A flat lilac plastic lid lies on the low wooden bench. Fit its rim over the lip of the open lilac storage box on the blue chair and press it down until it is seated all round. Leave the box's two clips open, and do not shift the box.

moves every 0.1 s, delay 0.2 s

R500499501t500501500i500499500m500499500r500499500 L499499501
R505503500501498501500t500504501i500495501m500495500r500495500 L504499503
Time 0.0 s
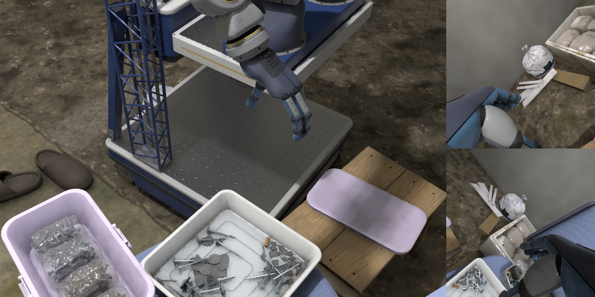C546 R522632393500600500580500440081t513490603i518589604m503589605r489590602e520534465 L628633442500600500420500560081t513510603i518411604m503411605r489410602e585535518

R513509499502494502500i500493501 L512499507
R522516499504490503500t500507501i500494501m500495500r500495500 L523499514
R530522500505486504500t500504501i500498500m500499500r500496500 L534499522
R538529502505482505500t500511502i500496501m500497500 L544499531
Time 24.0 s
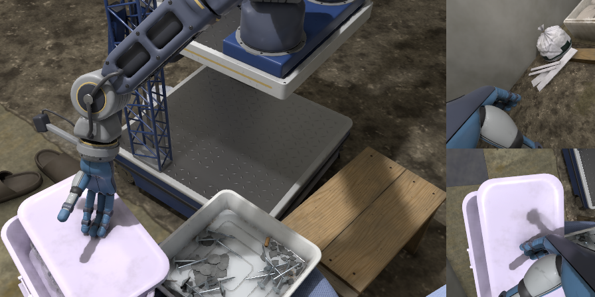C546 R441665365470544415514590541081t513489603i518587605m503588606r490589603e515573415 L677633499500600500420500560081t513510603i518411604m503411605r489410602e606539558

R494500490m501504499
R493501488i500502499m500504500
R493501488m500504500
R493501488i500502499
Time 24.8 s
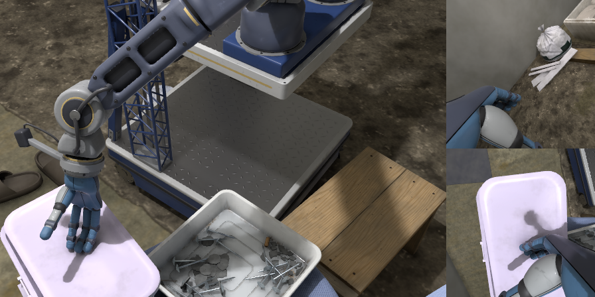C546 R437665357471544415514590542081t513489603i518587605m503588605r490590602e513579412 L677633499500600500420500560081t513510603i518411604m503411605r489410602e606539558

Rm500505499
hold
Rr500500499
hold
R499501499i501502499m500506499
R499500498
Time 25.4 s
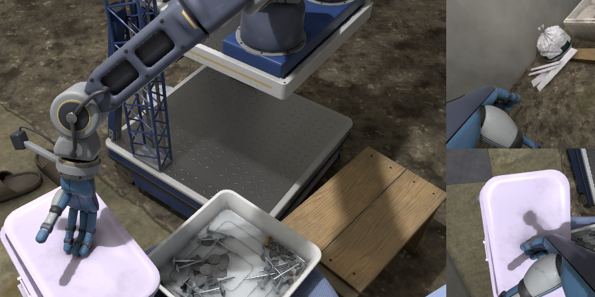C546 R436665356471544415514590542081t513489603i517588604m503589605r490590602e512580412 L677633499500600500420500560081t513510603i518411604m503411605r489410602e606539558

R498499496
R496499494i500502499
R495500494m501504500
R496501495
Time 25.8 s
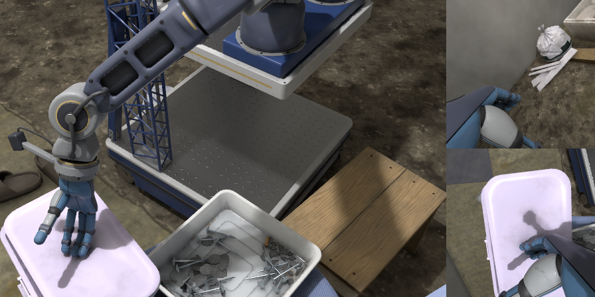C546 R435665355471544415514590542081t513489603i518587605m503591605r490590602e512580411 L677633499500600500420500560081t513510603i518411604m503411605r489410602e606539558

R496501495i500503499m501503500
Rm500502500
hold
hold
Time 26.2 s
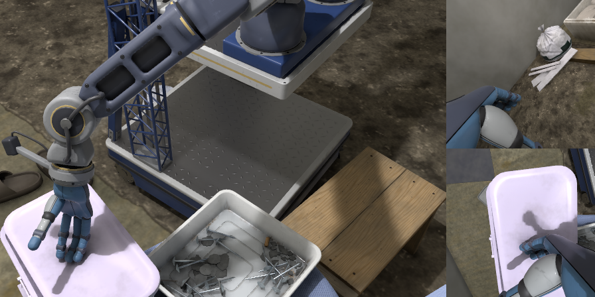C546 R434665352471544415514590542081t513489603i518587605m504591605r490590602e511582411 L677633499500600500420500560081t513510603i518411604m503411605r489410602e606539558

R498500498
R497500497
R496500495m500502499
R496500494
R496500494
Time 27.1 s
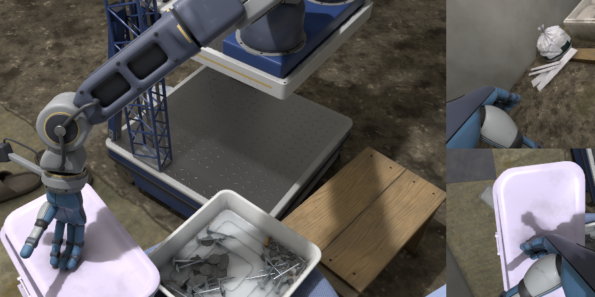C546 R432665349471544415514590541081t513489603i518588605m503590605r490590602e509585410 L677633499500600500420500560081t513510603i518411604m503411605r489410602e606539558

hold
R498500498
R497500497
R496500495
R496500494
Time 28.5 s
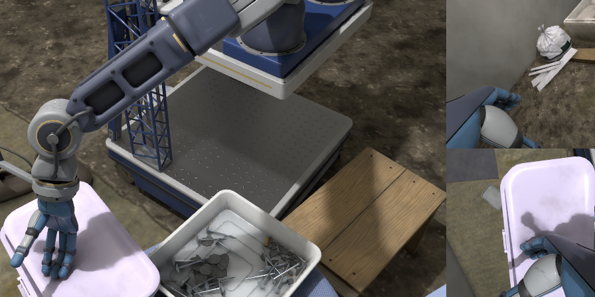C546 R429665346471544415514590541081t513489603i518588605m503589605r490590602e507588409 L677633499500600500420500560081t513510603i518411604m503411605r489410602e606539558

R496500494
R496500494
R496500495
Rm500503500
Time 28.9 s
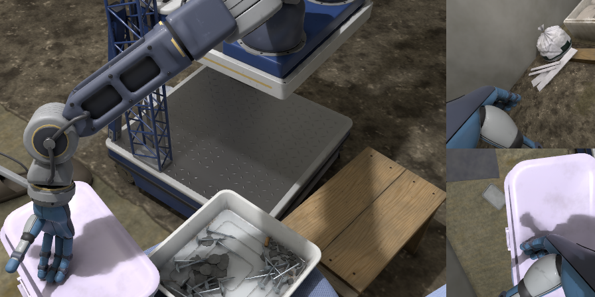C546 R428665343471544415514590541081t513489603i518588605m504589605r490590602e506590409 L677633499500600500420500560081t513510603i518411604m503411605r489410602e606539558

hold
hold
R502495502m500503500
R507491504
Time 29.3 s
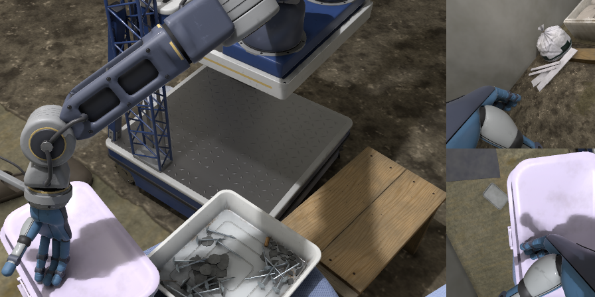C546 R428665342471544415514590541081t513489603i518588605m504589605r490590602e505591408 L677633499500600500420500560081t513510603i518411604m503411605r489410602e606539558

R515489507m499500500
R522491511m500498500
R526494514
R528497515
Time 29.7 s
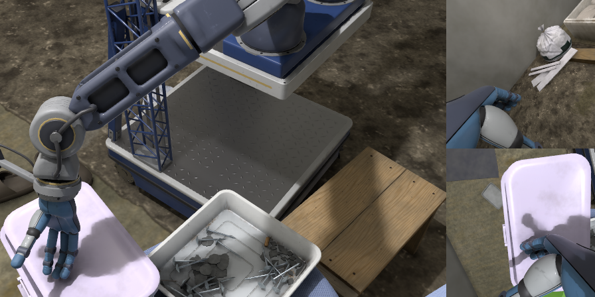C546 R432662344471543415514590541081t513489603i518588605m503592605r490590602e508587409 L677633499500600500420500560081t513510603i518411604m503411605r489410602e606539558

R529500515
R528502515
R526504514
R522506512
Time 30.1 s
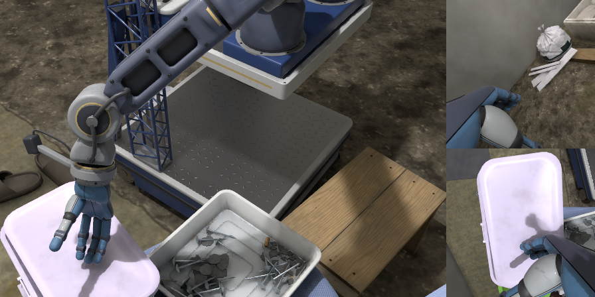C546 R445662350471543415514590541081t513489603i518588605m504590605r490590602e518578411 L677633499500600500420500560081t513510603i518411604m503411605r489410602e606539558

R514509508
R507509504
R503506502
hold
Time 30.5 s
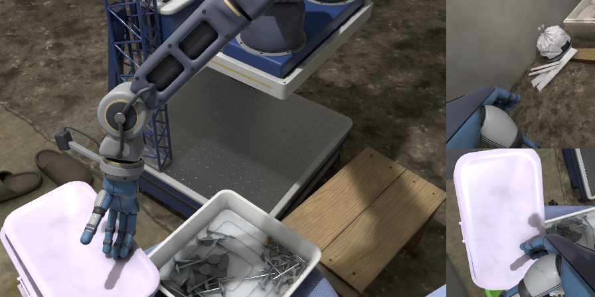C546 R453665354470543415514590541081t513489603i518588605m504590605r490590602e524574413 L677633499500600500420500560081t513510603i518411604m503411605r489410602e606539558

R500501500
hold
Ri500503499m499503499
R499501498500501500500
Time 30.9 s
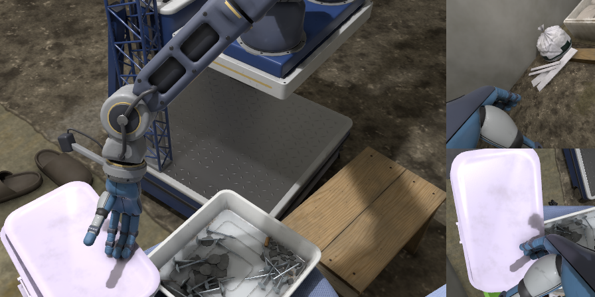C546 R453666355470543415514590541081t513489603i518587605m504588606r490590602e524574413 L677633499500600500420500560081t513510603i518411604m503411605r489410602e606539558

R498501496m499504499
R496501494500502500500i500504499
R495501492500503499500
R496502492499503500500i500504498m500504500
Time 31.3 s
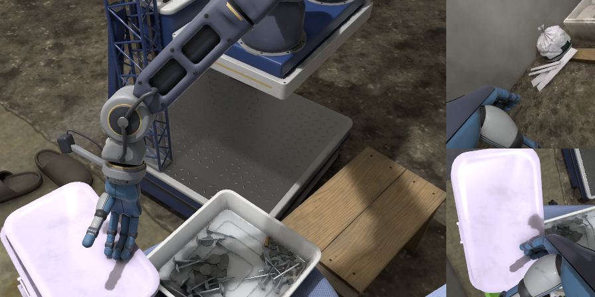C546 R453665354469544416514590542081t513489603i518588605m503588605r490590602e525575413 L677633499500600500420500560081t513510603i518411604m503411605r489410602e606539558

R496502494499502500500m500504500
Ri500505498
Rm500505499
R499501499m500506499
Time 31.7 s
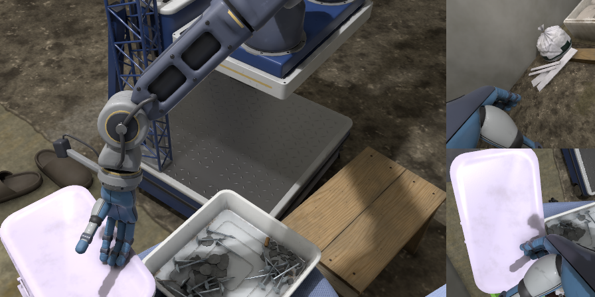C546 R451666351467544417516590541081t513489603i517587605m503588606r490590602e524577411 L677633499500600500420500560081t513510603i518411604m503411605r489410602e606539558

Ri500506498
R499502499m500506499
R498502498499501500500
R497502497i501505498
R497503498500501500500i501505498m501506499
R498503499
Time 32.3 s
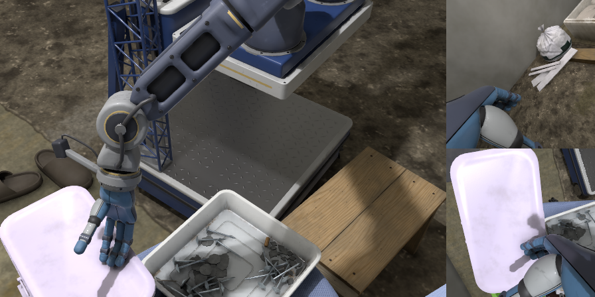C546 R451665351466544417517590541081t513489603i517589604m503589605r490590602e524577411 L677633499500600500420500560081t513510603i518411604m503411605r489410602e606539558

hold
Ri501505498
hold
R499504500
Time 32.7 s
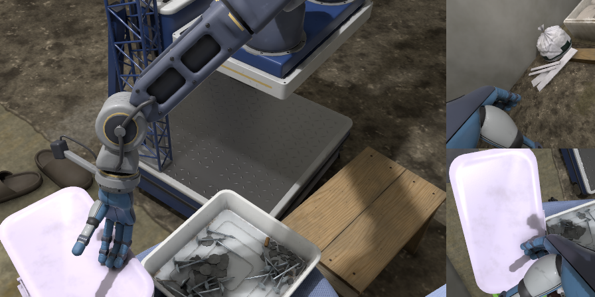C546 R451665350465545417517589541081t513489603i517589604m503589606r490590602e524578411 L677633499500600500420500560081t513510603i518411604m503411605r489410602e606539558

R498505500
R498506500i501505498
R499507500m501507498
R499508500499500501500
R499509499m501509498
Ri502508497
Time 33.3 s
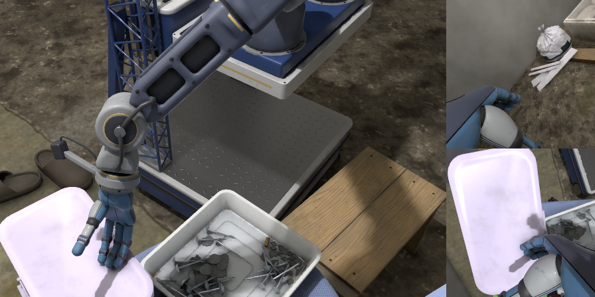C546 R450666351465545417517590541081t513489603i517587605m503587606r490589602e524578411 L677633499500600500420500560081t513510603i518411604m503411605r489410602e606539558

R499509499i502509496m501511497r500502500
Ri502508496m501512497r500503500
Ri501506498m501513497
Ri501504500m501514497
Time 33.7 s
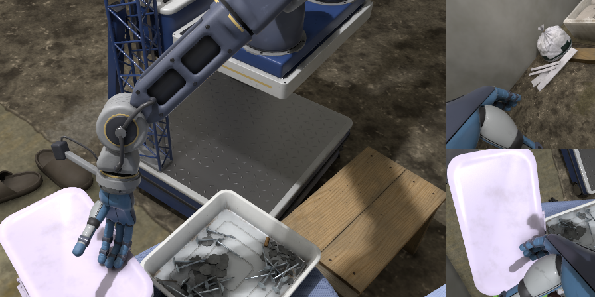C546 R451666351465545418517589541081t513489603i518586604m503586606r490588602e524578411 L677633499500600500420500560081t513510603i518411604m503411605r489410602e606539558

Ri501502501m501515497r499505499
Ri501502500r499506499
Ri501503498m501516496
R498507499m501517496r499507498
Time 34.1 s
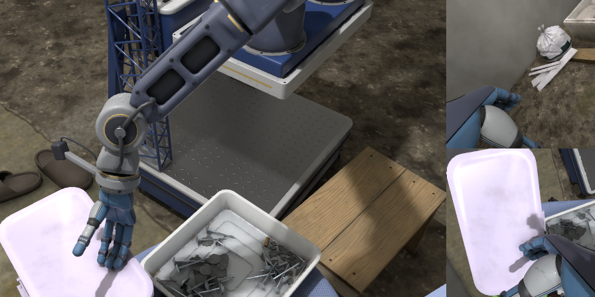C546 R451666351465545418518589541081t513489603i518585606m503586606r490587603e524578411 L677633499500600500420500560081t513510603i518411604m503411605r489410602e606539558

R499499500m501518495
R500489501i500500501m501518495r499508497
R502476505i499500501m501517495
R506466510i499501500m500510497r500499500
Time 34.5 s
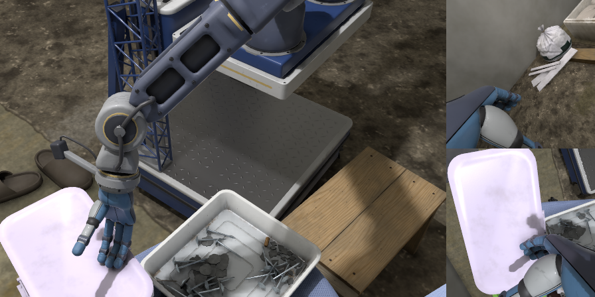C546 R451665350466545417517589541081t513489603i519588604m504591605r489591602e524578411 L677633499500600500420500560081t513510603i518411604m503411605r489410602e606539558

R513467518m499493502r500496501e518473516
R518472526m499487504e520471520
R521480529m499488503e518472523
R521487529m500493502e515475522
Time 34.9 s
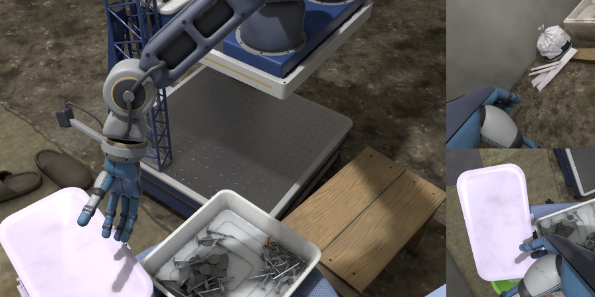C546 R455652356465544417517590540081t513489603i518586605m504599603r489592602e529569416 L677633499500600500420500560081t513510603i518411604m503411605r489410602e606539558

R518493525e512481518
R513497520
R507499511
R502499504
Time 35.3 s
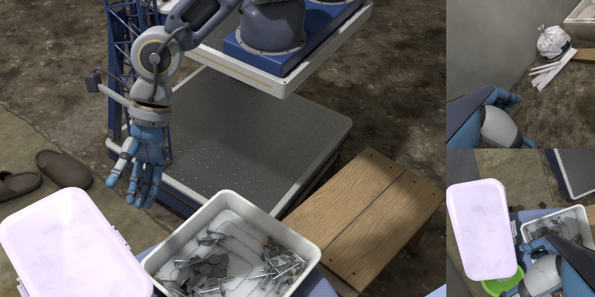C546 R464647368465544417517590540081t513489603i518586605m503590605r489591602e536558425 L677633499500600500420500560081t513510603i518411604m503411605r489410602e606539557

hold
hold
hold
hold
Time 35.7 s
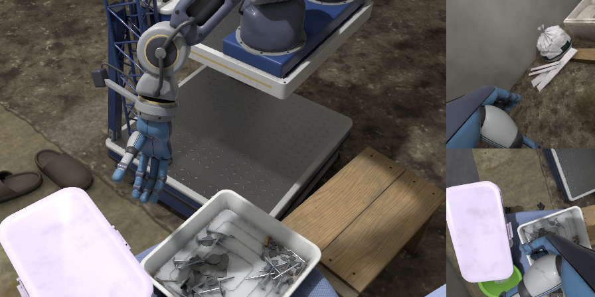C546 R465647369465544417517590540081t513489603i518586605m504590606r489591602e537556428 L677633499500600500420500560081t513510603i518411604m503411605r489410602e606539558

hold
hold
hold
hold
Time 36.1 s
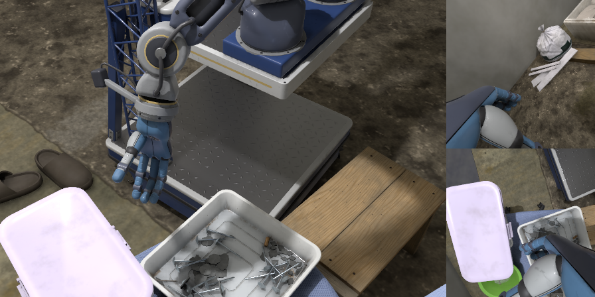C546 R465647369465544417517590540081t513489603i518586605m504590606r489591602e537556428 L677633499500600500420500560081t513510603i518411604m503411605r489410602e606539558

hold
hold
hold
hold
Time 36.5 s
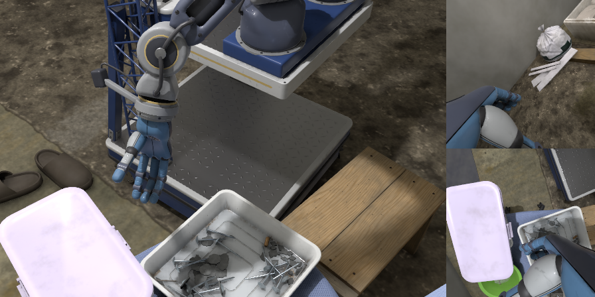C546 R465647369465544417517590540081t513489603i518586605m504590606r489591602e537556427 L677633499500600500420500560081t513510603i518411604m503411605r489410602e606539558

done
